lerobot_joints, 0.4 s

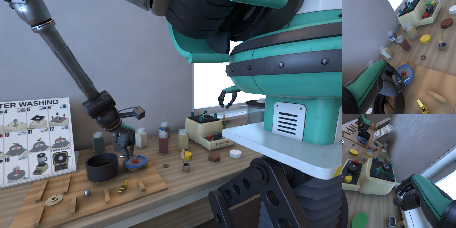R joints -62 139 14 77 -148 -45 -119, 540 -271 150, 12 24 -96, 42 87 26, 10, tips 15 35 124, 21 59 125, 4 60 125, -12 60 122, -27 62 109. L joints -30 119 -20 126 138 8 -49, 332 313 74, 0 0 -100, -84 55 0, 3, tips 16 -34 125, 15 -61 126, 7 -44 65, -10 -42 58, -21 -41 52. Torso joints 340. Base. Camera -213 372 343, 90 -37 -24, -38 -92 -3
{"right_j1.pos": -61.7, "right_j2.pos": 139.4, "right_j3.pos": 14.3, "right_j4.pos": 77.1, "right_j5.pos": -147.9, "right_j6.pos": -45.2, "right_j7.pos": -119.5, "right_grip.pos": 10, "right_thumb_x.pos": 15.2, "right_thumb_y.pos": 34.7, "right_thumb_z.pos": 124.4, "right_index_x.pos": 20.8, "right_index_y.pos": 59.0, "right_index_z.pos": 125.3, "right_middle_x.pos": 3.8, "right_middle_y.pos": 59.6, "right_middle_z.pos": 125.3, "right_ring_x.pos": -12.3, "right_ring_y.pos": 59.8, "right_ring_z.pos": 122.0, "right_little_x.pos": -27.2, "right_little_y.pos": 61.6, "right_little_z.pos": 109.2, "left_j1.pos": -29.6, "left_j2.pos": 118.7, "left_j3.pos": -20.0, "left_j4.pos": 125.6, "left_j5.pos": 138.1, "left_j6.pos": 8.3, "left_j7.pos": -49.4, "left_grip.pos": 3, "left_thumb_x.pos": 15.9, "left_thumb_y.pos": -34.4, "left_thumb_z.pos": 124.6, "left_index_x.pos": 15.4, "left_index_y.pos": -60.6, "left_index_z.pos": 125.8, "left_middle_x.pos": 6.7, "left_middle_y.pos": -44.5, "left_middle_z.pos": 65.0, "left_ring_x.pos": -9.9, "left_ring_y.pos": -42.4, "left_ring_z.pos": 57.7, "left_little_x.pos": -21.5, "left_little_y.pos": -40.9, "left_little_z.pos": 52.3, "t1.pos": 339.5, "forward.pos": 0.0, "left.pos": 0.0, "turn_left.pos": 0.0}

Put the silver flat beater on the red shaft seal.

{"right_j1.pos": -61.2, "right_j2.pos": 139.3, "right_j3.pos": 14.1, "right_j4.pos": 77.3, "right_j5.pos": -148.0, "right_j6.pos": -45.2, "right_j7.pos": -119.3, "right_grip.pos": 10, "right_thumb_x.pos": 15.1, "right_thumb_y.pos": 34.7, "right_thumb_z.pos": 124.5, "right_index_x.pos": 20.8, "right_index_y.pos": 59.1, "right_index_z.pos": 125.0, "right_middle_x.pos": 3.8, "right_middle_y.pos": 59.4, "right_middle_z.pos": 125.0, "right_ring_x.pos": -12.4, "right_ring_y.pos": 59.8, "right_ring_z.pos": 122.1, "right_little_x.pos": -27.3, "right_little_y.pos": 61.5, "right_little_z.pos": 109.2, "left_j1.pos": -40.8, "left_j2.pos": 130.4, "left_j3.pos": -11.1, "left_j4.pos": 127.2, "left_j5.pos": 152.0, "left_j6.pos": 21.9, "left_j7.pos": -42.8, "left_grip.pos": 0, "left_thumb_x.pos": 16.8, "left_thumb_y.pos": -43.0, "left_thumb_z.pos": 122.0, "left_index_x.pos": 16.7, "left_index_y.pos": -52.1, "left_index_z.pos": 123.0, "left_middle_x.pos": 6.6, "left_middle_y.pos": -44.3, "left_middle_z.pos": 65.3, "left_ring_x.pos": -10.0, "left_ring_y.pos": -42.2, "left_ring_z.pos": 57.5, "left_little_x.pos": -21.1, "left_little_y.pos": -40.9, "left_little_z.pos": 52.2, "t1.pos": 337.6, "forward.pos": 0.0, "left.pos": 0.0, "turn_left.pos": 0.0}
